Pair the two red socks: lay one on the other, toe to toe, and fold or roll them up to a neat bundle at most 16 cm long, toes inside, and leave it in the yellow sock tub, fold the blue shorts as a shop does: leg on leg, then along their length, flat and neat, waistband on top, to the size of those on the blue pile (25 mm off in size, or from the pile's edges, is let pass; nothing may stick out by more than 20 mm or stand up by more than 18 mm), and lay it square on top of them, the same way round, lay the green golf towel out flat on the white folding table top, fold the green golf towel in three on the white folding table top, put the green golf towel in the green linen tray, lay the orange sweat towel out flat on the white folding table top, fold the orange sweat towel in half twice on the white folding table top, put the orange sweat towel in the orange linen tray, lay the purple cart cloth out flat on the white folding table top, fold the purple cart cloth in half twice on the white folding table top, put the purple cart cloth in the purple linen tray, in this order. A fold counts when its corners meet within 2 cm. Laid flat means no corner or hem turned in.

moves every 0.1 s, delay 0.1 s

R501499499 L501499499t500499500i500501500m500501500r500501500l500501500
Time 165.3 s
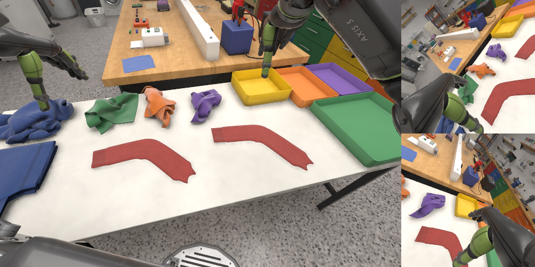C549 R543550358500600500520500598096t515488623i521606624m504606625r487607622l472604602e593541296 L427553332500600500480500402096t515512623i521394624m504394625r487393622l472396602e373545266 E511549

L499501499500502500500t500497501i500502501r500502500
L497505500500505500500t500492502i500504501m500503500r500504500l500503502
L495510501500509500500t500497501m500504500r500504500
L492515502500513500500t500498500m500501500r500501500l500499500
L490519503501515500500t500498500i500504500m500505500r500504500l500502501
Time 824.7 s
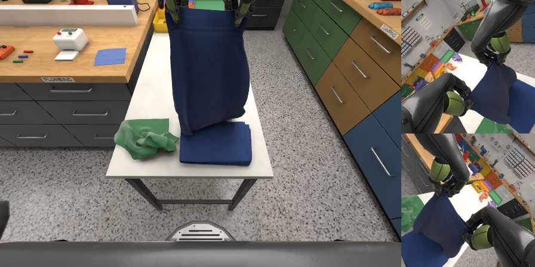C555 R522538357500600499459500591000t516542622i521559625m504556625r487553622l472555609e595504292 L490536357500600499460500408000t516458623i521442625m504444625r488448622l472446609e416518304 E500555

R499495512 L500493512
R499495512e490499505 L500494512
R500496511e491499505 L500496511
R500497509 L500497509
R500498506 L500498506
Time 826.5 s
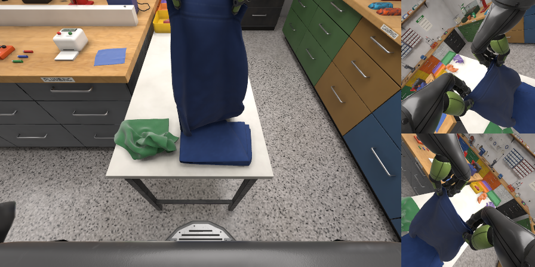C555 R521536366500600501460499591000t516542622i521559625m504556625r487553622l472555609e589505296 L490533366500600500458501409000t516458623i521442625m504444625r488448622l472446609e421517306 E500555

R498493501502505501500 L498491505502505499500
R498494502503505501500 L497492506503505498500
R497495503503505501500 L496493507503505499500
R496495503503505501500 L495494508503505499500
R496496503503506501500 L495496508503505498500
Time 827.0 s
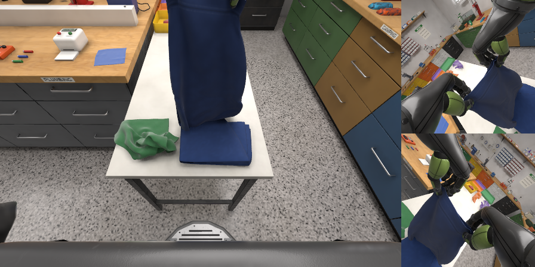C555 R520533368498600505468495595000t516542622i521559625m504556625r487553622l472555609e588503295 L488529371502600504450505413000t516458623i521442625m504444625r488448622l472446609e422518306 E500555

R496497503503506501500 L495497508503505498500
R495497503503505500500 L494497509503505498500
R494498504503504500500 L494497509502504498500
R493498504503504501500 L494498509502504498500
R494498504503504501500 L495498509502504499500
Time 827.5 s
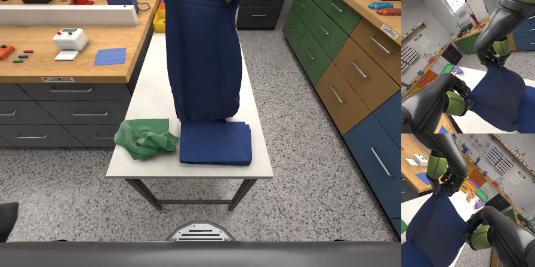C555 R517532371498599511477489597000t516542622i521559625m504556625r487553622l472555609e585501295 L486528376506599509443511419000t516458623i521442625m504445625r488448622l472446609e421520307 E500555

R494498503503503500500 L495498507502503499500
R496498501502502500500 L496498504502502499500
R498498500 L497498502501502499500l500501500e500499500
R499498499500501500500 L499498500
R500499499 L500498499
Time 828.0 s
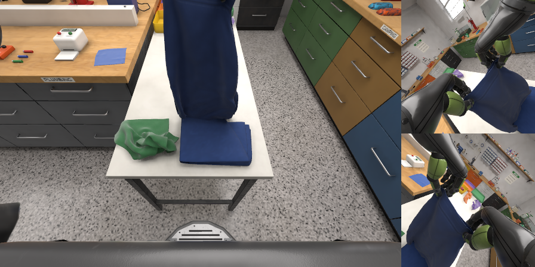C555 R515532373498599514482486597000t516542622i521559625m504556625r487553622l472555609e582500296 L484529380508599511439514422000t516458623i521442625m504445625r488448622l472446609e421521307 E500555

hold
hold
hold
hold
hold
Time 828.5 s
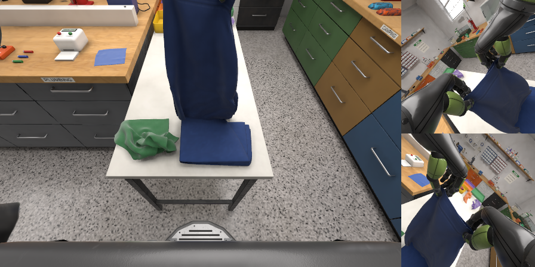C555 R515532373498599514482486597000t516542622i521559625m504556625r487553622l472555609e581500296 L484529380508599511439513422000t516458623i521442625m504445625r488448622l472447609e421521307 E500555

L501498498
hold
hold
hold
hold
R499499497 L499500497
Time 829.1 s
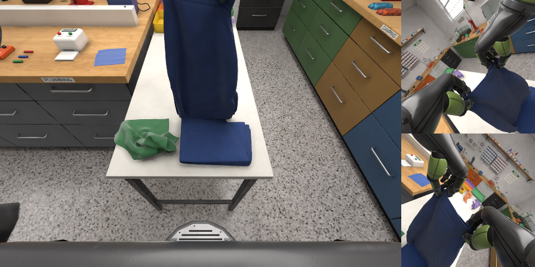C555 R515532373498599514482486597000t516542622i521559625m504556625r487553622l472555609e581500296 L484529380508599511439513422000t516458623i521442625m504445625r488448622l472447609e421521307 E500555

R498501497 L498502496
R497502496 L497504495
R497502494 L498504494501500500500
R498502493e500498498 L498505494
R499502493 L499505493
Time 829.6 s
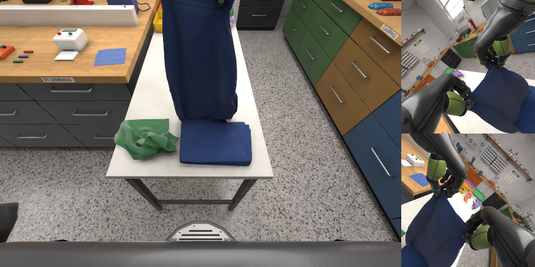C555 R514534372498599514482486597000t516542622i521559625m504556625r487553622l472555609e581500296 L483530379508599511439514422000t516458623i521442625m504445625r488448622l472447609e419522306 E500555

R500502492 L501505493
R502502493 L502505493
R503502493 L502505492
R504502492 L503504492
R504501491499500500500 L504503492499500500500
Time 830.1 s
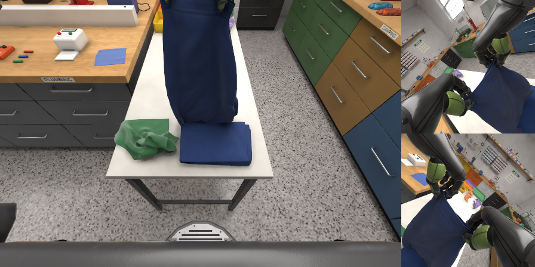C555 R514536369498599514482486597000t516542622i521559625m504556625r487553622l472555609e583500295 L483534376508599511439514422000t516458623i521442625m504445625r488448622l472447609e415525306 E500555

R505501491 L505503491
R505501492 L505503491499500501500
R506500493 L505502493
R505500495499500500500 L505501494
R503499496 L503501496
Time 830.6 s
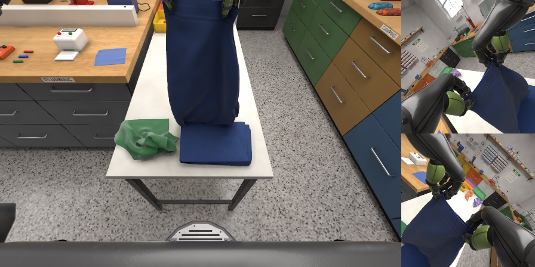C555 R516537365498599513482487598000t516542622i521559625m504556625r487553622l472555609e587500293 L486536372507599510439513422000t516458623i521442625m504445625r488448622l472447609e414525306 E500555

L501500497
hold
hold
hold
hold
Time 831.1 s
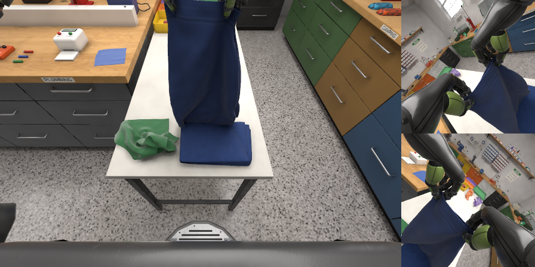C555 R517537365498599512482488598000t516542622i521559625m504556625r487553622l472555609e588500293 L486537371508599510439512422000t516458623i521442625m504445625r488448622l472447609e414525306 E500555

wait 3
R502499499 L502499499
R504498499 L503499500
R506498500 L505499500
R508498500 L507499500
R509498500 L509499501
